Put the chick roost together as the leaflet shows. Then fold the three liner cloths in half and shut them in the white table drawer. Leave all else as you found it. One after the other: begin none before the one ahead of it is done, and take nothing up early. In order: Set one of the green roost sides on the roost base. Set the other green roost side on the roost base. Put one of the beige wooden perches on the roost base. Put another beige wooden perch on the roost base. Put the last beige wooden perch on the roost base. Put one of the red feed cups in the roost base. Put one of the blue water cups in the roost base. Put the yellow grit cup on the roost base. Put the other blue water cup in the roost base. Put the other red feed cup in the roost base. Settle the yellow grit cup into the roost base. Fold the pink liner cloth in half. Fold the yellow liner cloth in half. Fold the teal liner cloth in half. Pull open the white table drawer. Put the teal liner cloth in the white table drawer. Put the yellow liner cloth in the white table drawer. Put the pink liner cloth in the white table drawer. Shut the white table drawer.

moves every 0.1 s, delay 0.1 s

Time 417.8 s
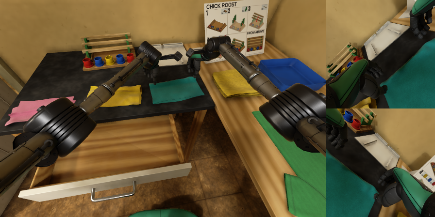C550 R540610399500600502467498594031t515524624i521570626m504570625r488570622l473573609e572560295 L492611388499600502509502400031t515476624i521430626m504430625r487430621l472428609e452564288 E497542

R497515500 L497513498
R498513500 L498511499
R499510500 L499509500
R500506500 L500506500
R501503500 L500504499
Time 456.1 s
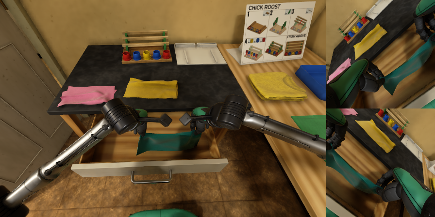C550 R534615316500599486483514598000t517542623i524555626m504556625r488549622l473551609e614569259 L485615314501599486493486401000t517455622i518442626m504447624r487451621l473449609e416593251 E497542

R501490478491500499500 L501490478490500500500
R500503494498500500500 L500503494497500500500
R499519512505499500500 L500518512505500501500
R499527523510499500500 L499526521511500501500
R499526526513498501500 L498526523513499501500
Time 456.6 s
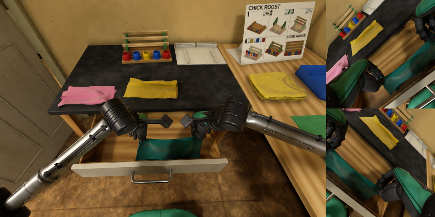C550 R534617313501598482483518597000t517542623i524555626m504556625r488549622l473551609e615569259 L485617311501598482494482402000t517455622i518442626m504447624r487451621l473449609e417593250 E497542

R499523523513498501500 L499522519513498500500
R499519520513498501500 L500519516513498500500
R499518518512498501500 L499517515512498501500
R499517518512498501500 L499518514512498501500
R499518519512498501500 L499519514512498501500e498502495
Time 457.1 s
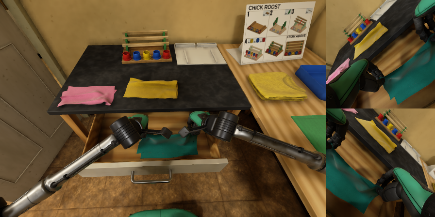C550 R534628325500600503479497598000t517542623i524554626m504556625r488549622l473551609e613573256 L484628321499600503497503400000t517455622i518442626m504447624r487451621l473449609e415595246 E497542

R499519518512499502500 L499519515512498501500
R499519518511499502500e495508497 L499519516511498501500
R499517517511498501500 L500517514510498500500
R500511511 L500511508507499500500
L500505502
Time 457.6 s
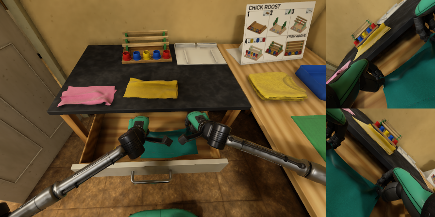C550 R533637335497598521477479595000t517542623i524554626m504556625r488549622l473551609e611577255 L484637329498598521500521402000t517455622i518442626m504447624r487451621l473449609e416596243 E497542

R500499501
R500499500501500500500
hold
R500500500
hold
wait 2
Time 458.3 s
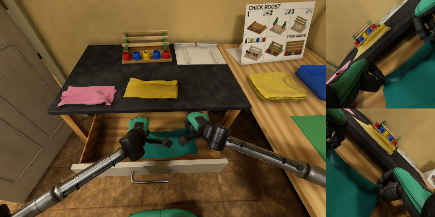C550 R533638335497597523476477594000t517542623i524554626m504556625r488549622l473551609e610578254 L484637329498597523500523403000t517455622i518442626m504447624r487451621l473449609e416596243 E497542

hold
R500500500 L500500501
R500502501501500501500 L500501502502500500500
R500503503502501501500 L499503503503500501500
R500503503503501500500 L499504503
R499503503503500500500 L499504504502501500500
R499504502503500500500 L500503505503501500500
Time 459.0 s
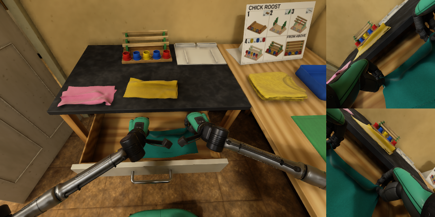C550 R533639336497597526477474594000t517542623i524554626m504556625r488549622l473551609e610579254 L484639330497597525499525403000t517455622i518442626m504447624r487451621l473449609e416596243 E497542

R500504503503501500500 L499504504503500500500
R500503503503501500500 L499503504503500500500
R500503503 L499503504503501500500
R500503502502500501500 L499504504503501501500
R500504502503500501500 L499504504503500501500
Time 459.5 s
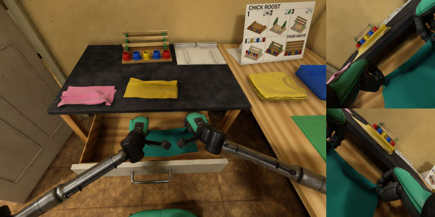C550 R533641338497595530478470593000t517542623i524554626m504556625r488549622l473551609e608581253 L483641333497595530498530405000t517455622i518442626m504447624r487451621l473449609e416597242 E497542

R500504502503501500500 L500504504503500500500
R500504503503501500500 L500504504503501500500
R500504503503501500500 L500504504
R500505503503500500500 L499504503502500500500
R500504502 L500504504503500500500
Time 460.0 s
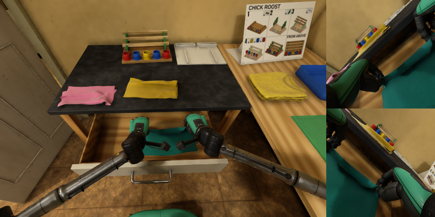C550 R533643340496594535479465591000t517542623i524554626m504556625r488549622l473551609e607583251 L483643335496594534497534406000t517455622i518442626m504447624r487451621l473449609e417597242 E497542

R500504502502501501500 L499505503503501501500
R500504503503501501500 L500505503503501500500
R500505503503501500500 L499504504503501500500
R500503501 L500503503
R500501500 L500501501
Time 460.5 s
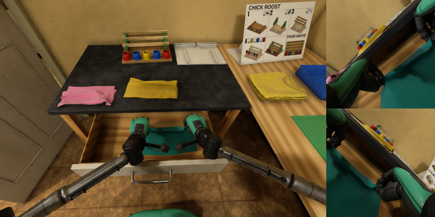C550 R533645341496592539480461590000t517542623i524554626m504556625r488549622l473551609e605585250 L483645337497592539496539408000t517455622i518441626m504447624r487451621l473449609e418597242 E497542

hold
hold
R501497500 L499500500499500500500
R502495501499500500500t501517492i496489495m500495497r499504500l499503501 L498499500497500500500t501485492i502515494m500501498r500496501l499496501
R502496501498500500500t499499499i497502499m500505500r499514501l499509501 Lt499503499i502501498m500491500r499486501l498487501
R501497501t499483502i498512500m500512501r500519501l499520500 L499499500498500500500t498520502i502489500m500483501r500481501l500480500
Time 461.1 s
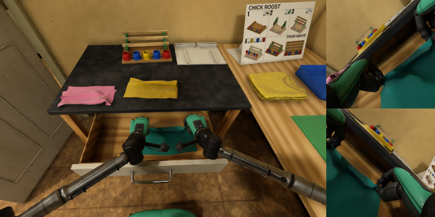C550 R533644341496592538481462590000t516542623i524555626m504556625r487550622l472552610e605585250 L483645337497593538496537407000t517455622i519441626m504447624r487450621l472448609e418597242 E497542

R500498500499499500500t499479502i499514500m501513501r500519500l500518500 L500498500t497524503i500487500r500482500l500486500
R499497499498500500500t499481502i499515500m500511500r501510499l501509499 L500496500499500500500t498520502i500488500m500488501r501489499l500492500
R499493497497500499500t500492500i500507500l501505499 L500493499497500500500m500495500l501495500
R499488496496501499500t500498500m500502500 L500488498496501499500t500502500i500499500m500498500
R500485495495501500500 L501484497495501499500
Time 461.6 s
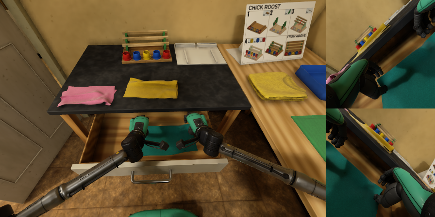C550 R533643341497594535480465592035t515522624i521571625m504571625r488571622l472571609e606584252 L482643337497594534496534406035t515478624i521428625m504428625r488428621l472429610e417597243 E497542

R500484495495501500500 L501485497496501500500
R500488497 L500490498497501500500
R500494500m500503500
Rm500503500
hold
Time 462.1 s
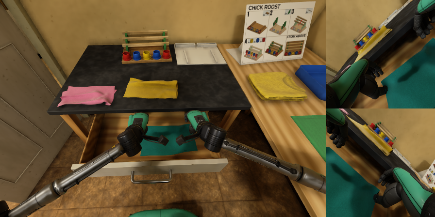C550 R533637339497596529481471594034t515522624i521572625m504570625r488572622l472574609e608581253 L483638336498596529494529404035t515478624i521428626m504428625r488428621l473426610e415595244 E497542

hold
Rm499503500
R501500496498501500500e502497502 L501500495499501500500e496498501
R501501486495502499500m499503501e504496500 L501502486496501500500
R499504479493502499500e503497499 L499504482493501500500
R495508479492501499500m501499500 L497506484492501499500
R492510482491500500500 L495509487492501499500
